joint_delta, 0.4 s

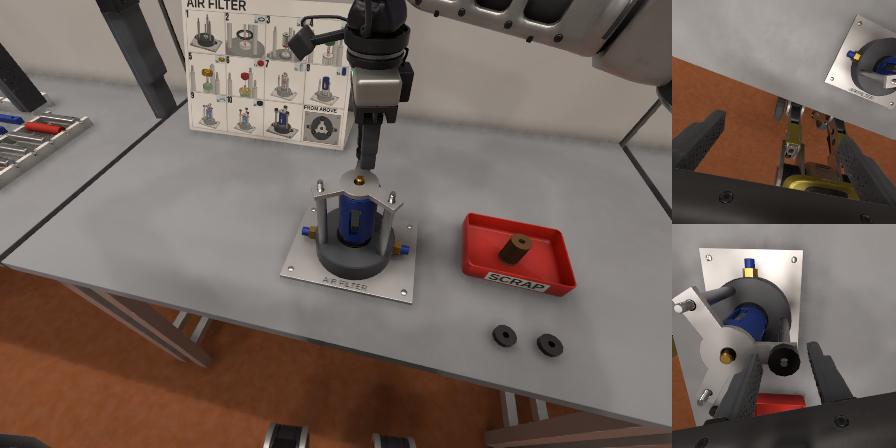R joints 98 12 -87 79 -83 96 152, 470 -7 178, 0 0 -100, 99 10 0, 45. L joints -16 134 43 114 -44 89 -134, 331 229 314, 0 0 -100, 0 -100 0, 110. Torso joints 408. Base. Head 5 50. Camera 117 7 427, 64 6 -77, 9 -100 0

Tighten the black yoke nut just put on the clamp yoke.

R491502511503490506152491 B500500500 E500499
